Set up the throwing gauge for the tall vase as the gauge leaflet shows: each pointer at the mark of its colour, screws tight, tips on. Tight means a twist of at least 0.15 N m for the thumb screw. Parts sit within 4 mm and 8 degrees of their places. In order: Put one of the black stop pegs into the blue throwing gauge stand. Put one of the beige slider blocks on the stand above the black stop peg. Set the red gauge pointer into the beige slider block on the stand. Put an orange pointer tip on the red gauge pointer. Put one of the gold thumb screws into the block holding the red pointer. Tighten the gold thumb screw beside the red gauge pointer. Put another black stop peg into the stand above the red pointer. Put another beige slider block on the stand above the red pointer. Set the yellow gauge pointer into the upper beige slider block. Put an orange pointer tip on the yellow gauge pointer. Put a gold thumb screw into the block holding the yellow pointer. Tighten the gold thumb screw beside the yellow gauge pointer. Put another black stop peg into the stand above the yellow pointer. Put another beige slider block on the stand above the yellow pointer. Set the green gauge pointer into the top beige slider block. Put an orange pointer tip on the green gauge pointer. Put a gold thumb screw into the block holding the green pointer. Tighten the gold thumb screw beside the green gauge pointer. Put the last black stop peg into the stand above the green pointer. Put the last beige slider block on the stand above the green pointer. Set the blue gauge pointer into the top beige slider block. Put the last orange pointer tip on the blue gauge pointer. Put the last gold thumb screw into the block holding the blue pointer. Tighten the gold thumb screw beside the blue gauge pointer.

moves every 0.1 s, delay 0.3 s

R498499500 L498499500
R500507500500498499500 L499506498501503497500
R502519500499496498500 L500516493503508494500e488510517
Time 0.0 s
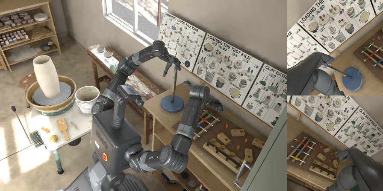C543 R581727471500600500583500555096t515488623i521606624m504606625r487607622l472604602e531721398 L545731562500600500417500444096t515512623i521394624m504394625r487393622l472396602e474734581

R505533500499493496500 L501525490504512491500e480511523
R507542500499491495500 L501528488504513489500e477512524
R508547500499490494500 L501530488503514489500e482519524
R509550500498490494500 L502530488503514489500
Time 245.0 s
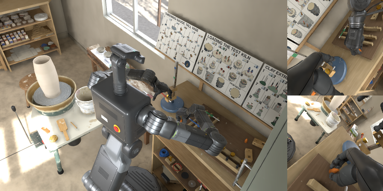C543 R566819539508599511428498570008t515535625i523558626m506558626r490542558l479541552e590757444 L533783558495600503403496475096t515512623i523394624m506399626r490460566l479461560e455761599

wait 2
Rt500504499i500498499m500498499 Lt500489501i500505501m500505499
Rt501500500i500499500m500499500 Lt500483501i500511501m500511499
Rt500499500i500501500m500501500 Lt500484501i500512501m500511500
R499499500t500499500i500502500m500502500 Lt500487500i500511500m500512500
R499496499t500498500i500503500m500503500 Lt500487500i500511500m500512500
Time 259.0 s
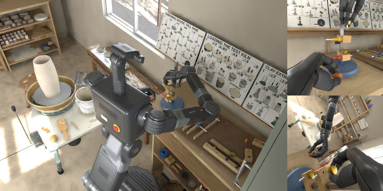C543 R546771581504595532411489544017t514532625i524565625m506562625r490543556l478542551e589741484 L519812585564566461425544450009t515466625i524441626m506442626r490458559l479460554e397766588

hold
hold
hold
hold
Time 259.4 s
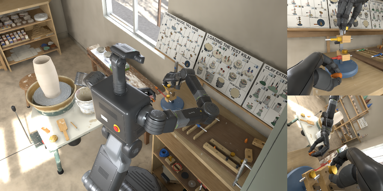C543 R546775581504594533411488545017t515531625i524565626m506563625r490543556l478542551e588743484 L519812585564566461425544451009t515466625i524441626m506442626r490458559l479460554e397766588

R501498497
R501498496
hold
R501499498
hold
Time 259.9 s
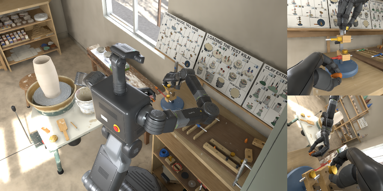C543 R546775581504594533411488545017t515531625i524565626m506562625r490543556l478542551e588743484 L519812585564566461425544450009t515466625i524441626m506442626r490458559l479460554e397766588

hold
R500501498500501501500
R500502497501502501500
R501503497
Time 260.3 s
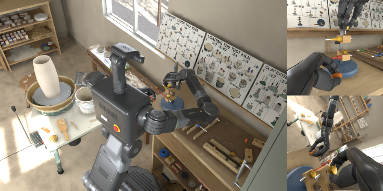C543 R546775581504594533411488545017t515531625i524565626m506562625r490543556l478542551e588743484 L519812585564566461425544450009t515466625i524441626m506442626r490458559l479460554e397766588

R501502498
R500502499
R499501499
R500501499
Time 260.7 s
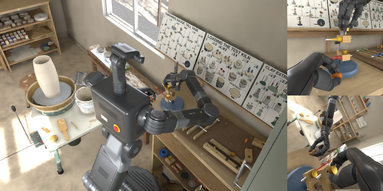C543 R546777581504594534412487546017t515531625i524565626m506562625r490543556l478542551e588744483 L519812585564566461425544450009t515466625i524441626m506442626r490458559l479460554e397766588

R500501498
R500502498
R500503498
hold
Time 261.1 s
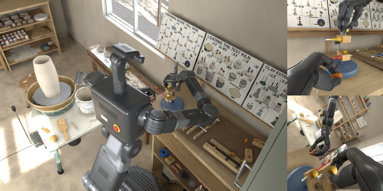C543 R546778581504594534412487546017t515531625i524565626m506562625r490543556l478542551e588745483 L519812585564566461425544450009t515466625i524441626m506442626r490458559l479460554e397766588

hold
hold
R500499498500503500500m500496499
R499499498500508499500t502512497
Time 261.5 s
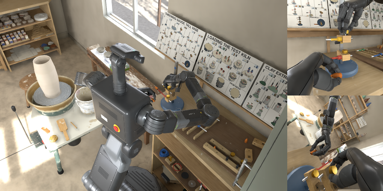C543 R546779581504594534412487546017t514531625i524565626m506563625r490543556l478542551e588746482 L519812585564566461425544450009t515466625i524441626m506442626r490458559l479460554e397766588

R499500498500518497500t502511497i499492498
R498500498501528494500m500496499
R497500498501533493500
R497500498501535494500t503512496i498491497m500495498
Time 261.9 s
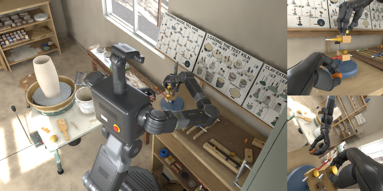C543 R546779581508594533416488553018t514531625i524564626m506563625r490543556l478542551e588745482 L519812585564566461425544450009t515466625i524441626m506442626r490458559l479460554e397766588

R497500500500535494500t503513496
R497499500499536494500
R498499500498536493500
R498499501497534494500
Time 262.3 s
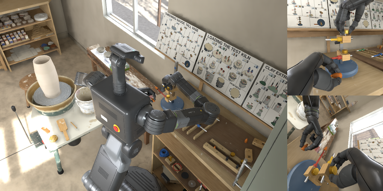C543 R546779581529592525448494585017t514531624i524564626m506563625r490543556l478542551e589742483 L519812585564566461425544450009t515466625i524441626m506442626r490458559l479460554e397766588

R499499500497525495500
R499499499498514497500t501510497i499494498m500497499
R500499497499503498500t500503500i500498500m500499500
R500499497499493499500t500499500i500501500m500501500
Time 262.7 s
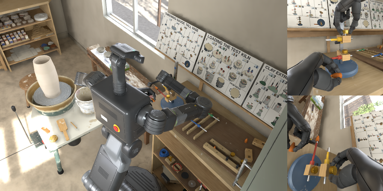C543 R546779581543590504493498600018t515531625i524564625m506562625r490543556l478542551e581744495 L519812585564566461425544450009t515466625i524441626m506442626r490458559l479460554e397766588

R501500496499476500500t500499500i500501500m500501500e516495480
R501500495499460500500t500498500i500501500m500502500e524493467
R502499494500452500500t500498500i500502500m500502500e525490463
R502499495500451501500t500495500i500504500m500504500r500499501l500499501e520485469
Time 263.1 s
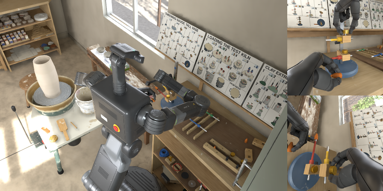C543 R546779581545589502496500600020t515530625i525566626m506563626r490543556l478542551e579743498 L519812585564566461425544450009t515466625i524441626m506442626r490458559l479460554e397766588

R503498496500454501500i499504499m500504499r500499502l500500503e514483478
R503498498500458501500m500504499r500498506l500499504
R503498499501461501500i499501500m500501500r500499504l501498506
R504498499501461501500t500500499r500497504
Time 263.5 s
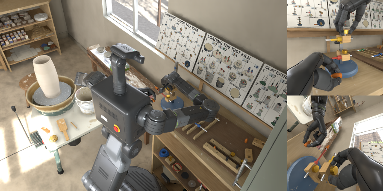C543 R546779580534589529433501574028t515526625i524570626m506568626r490542557l478542551e588739485 L519812585564566461425544451009t515466625i524441626m506442626r490458559l479460554e397766588

R504498499501461501500i500498500r500498503l501500502e491517513
R503498500500457501500i500497500r500499503l500500502
R502499500500453501500i501500500r500501503l501499502
R501498500500461501500t500503500i500496500m500495500
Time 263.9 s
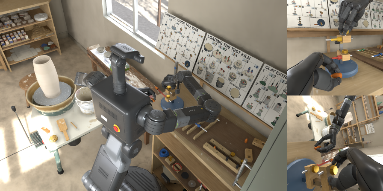C543 R546779581516589542406501534032t515524625i523572625m506570625r490540562l478540557e590738483 L519812585564566461425544450009t515466625i524441626m506442626r490458559l479460554e397766588

R500499500500476500500i500496500
R501498499500490499500t500503501i500495500m500495500
R501498498500496499500t500503500i500496500m500495500
R501499498500501500500t500504500i500495500m500495500
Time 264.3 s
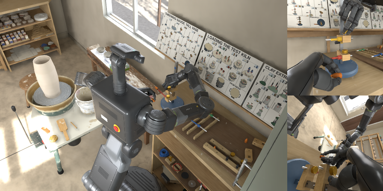C543 R546779581488589544403499476029t515525624i524570625m506568625r490540565l479539560e583742494 L519812585564566461425543450009t515466625i524441626m506442626r490458559l479460554e397766588

R500499498500505500500t500505500i500501500m500500499
R500499498500516500500t500502500i500499500m500498499
R499500498500530499500t501506498i499496499m500496498r500501499l500500499e516500475
R498499498500539499500t502509497i499493498m500493498r500500497l500500497
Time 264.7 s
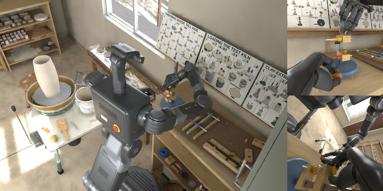C543 R546779581485589543406500467020t515528624i524565626m506563626r490540566l479539560e581741496 L519812585564566461425544451009t515466625i524441626m506442626r490458559l479460554e397766588

R497499498501542500500t502509497i499493498m500493497l501500497
R497499498501542500500r500500497
R497499498501540501500m500494498r500500497l501501497e506495489
R497499499500539500500e499511497
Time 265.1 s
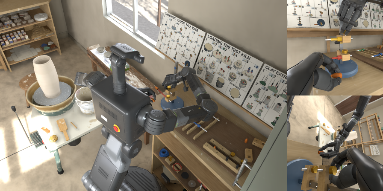C543 R546779581502589545400501502019t515530624i524565626m506563625r490540564l479539558e587741488 L519812585564566461425544450009t515466625i524441626m506442626r490458559l479460554e397766588

R498499499500541500500r500500497l500500498
R498499500501544500500r500501497l500500498e490514514
R498499500501544500500
R498499500501543499500
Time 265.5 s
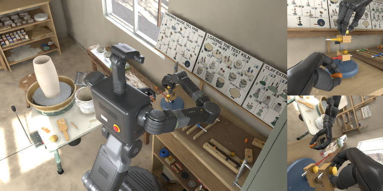C543 R546779581528589535421501562018t515530624i524564625m506562625r490540560l479540555e589741483 L519812585564566461425544450009t515466625i524441626m506442626r490458559l479460554e397766588

R498499501500544499500r500501498l500501498
R499499501500538499500e479496533
R499498499500524499500
R500498498500511499500t501510497m500495498r499501499l500501499
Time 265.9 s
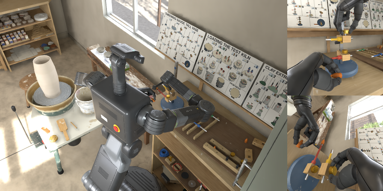C543 R546779581543589513471500596018t515530624i524564625m506562625r490541558l479540553e584746490 L519812585564566461425544450009t515466625i524441626m506442626r490458559l479460554e397766588

hold
hold
hold
hold
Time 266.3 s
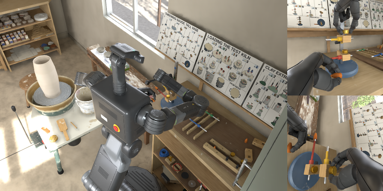C543 R546779581545589500500500600018t515530624i524564625m506562625r490542556l478541551e578745499 L519812585564566461425544450009t515466625i524441626m506442626r490458559l479460554e397766588

L500487506494503501500
L501475514488505502500
L499467523485505503500e511452531
L498468524483505504500e510456524
L500470527482505504500
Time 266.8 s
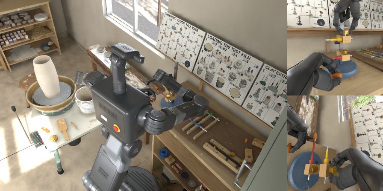C543 R546779581545589500501500600018t515530624i524565625m507562625r490542556l478542551e578745500 L519810585563565458424542450009t515466625i524441626m506442626r490458559l479460554e397764590

L505472531481505504500
R499499498500501500500 L513475535481505504500
L519479533481504504500
R500499498500500500500 L522485523482503504500
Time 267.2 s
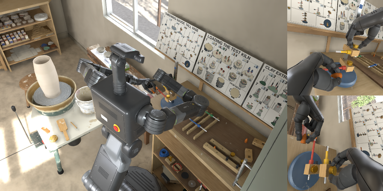C543 R546779581545589500501500600018t515530624i524564625m507562625r490542556l478542551e578745500 L518799594558557442419528448009t515466625i524441626m506442626r490458559l479460554e403746601

L523489511483503504500
L519494497489502502500
L513496488
L507498489
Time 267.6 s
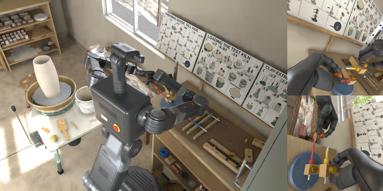C543 R546779581545589499501500600018t515530624i524564625m507562625r490542556l478542551e578745500 L525789608550540423415507449009t515466625i524441626m506442626r490458559l479460554e415741607

L503498494
hold
hold
hold
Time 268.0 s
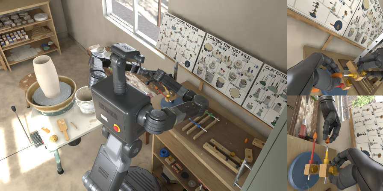C543 R546779581545589499501500600018t515530624i524564625m507562625r490542556l478542551e578745500 L531787606547533418413500450009t515466625i524441626m506442626r490458559l479460554e421741608

hold
hold
L501498497
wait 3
L502499497502501501500
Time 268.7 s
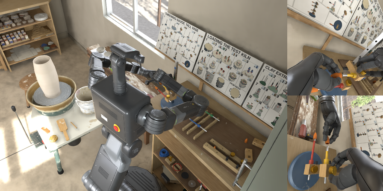C543 R546779581545589499501500600018t515530624i524564625m507562625r490542556l478542551e578745500 L531787605548533418414500450009t515466625i524441626m506442626r490458559l479460554e421741608

L504498495504502502500
L504498495503502502500
L503498495
L502499496
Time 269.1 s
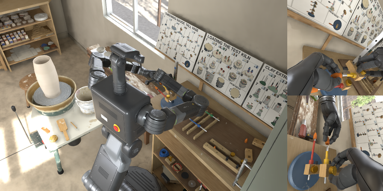C543 R546779581545589499501500600018t515530624i524564625m507562625r490542556l478542551e578745500 L532787605547534419413500450009t515466625i524441626m506442626r490458559l479460554e421741608

L501499496
L501499496
L501498496
L501498497
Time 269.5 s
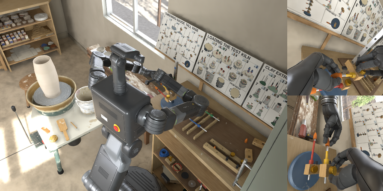C543 R546779581545589499501500600018t515530624i524564625m507562625r490542556l478542551e578745500 L533787604545537419412500452009t515466625i524441626m506442626r490458559l479460554e423740608

L501499497
L501499497
hold
hold
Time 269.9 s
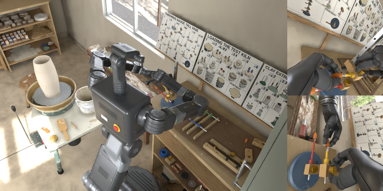C543 R546779581545589499501500600018t515530624i524564625m507562625r490542556l478542551e578745500 L533787603545537419413500452009t515466625i523441626m506443626r490458559l479460554e423740608

Rt501512497i499492498m499493497r500501500 L501499497t500490497i499504499
Rt502519494i498489497m499490496l500500501 L501499496t501483494i499507497m500508496
R499499499t502521493i498488496m499489495 L502498495t502475490i498511496m499512495r500500499l500499499
Rt503522492i498487495m500488495 L502498494t503474489i498512495m499512494r500499498l500499498
